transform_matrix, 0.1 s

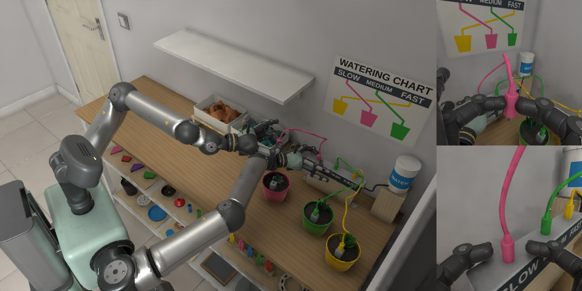R 914 -158 155, 91 -41 -6, -41 -91 0, 35, tips 0 -27 129, 23 102 129, 0 25 130, -23 102 129. L 678 -162 361, 91 -39 -14, -40 -92 0, 8, tips 0 15 128, 23 -77 145, 0 -10 130, -23 -77 145. Base. Camera 86 -764 1107, 38 63 -68, 85 -53 -3
right matrix: 0.058 -0.414 0.909 0.914 -0.026 -0.910 -0.413 -0.158 0.998 0.000 -0.064 0.155; gripper: 0.035; thumb: 0.000 -0.027 0.129; index: 0.023 0.102 0.129; middle: 0.000 0.025 0.130; ring: -0.023 0.102 0.129
left matrix: 0.127 -0.395 0.910 0.678 -0.053 -0.918 -0.392 -0.162 0.990 0.001 -0.138 0.361; gripper: 0.008; thumb: 0.000 0.015 0.128; index: 0.023 -0.077 0.145; middle: 0.000 -0.010 0.130; ring: -0.023 -0.077 0.145
base: 0.000 0.000 0.000

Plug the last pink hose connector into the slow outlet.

right matrix: 0.058 -0.414 0.909 0.910 -0.026 -0.910 -0.413 -0.156 0.998 0.001 -0.064 0.156; index: 0.023 0.102 0.130; middle: 0.000 0.026 0.131; ring: -0.023 0.102 0.130
left matrix: 0.126 -0.395 0.910 0.678 -0.054 -0.918 -0.392 -0.162 0.991 0.001 -0.137 0.361; gripper: 0.000; thumb: 0.000 0.005 0.122; index: 0.023 -0.078 0.145; middle: 0.000 0.007 0.119; ring: -0.023 -0.077 0.146
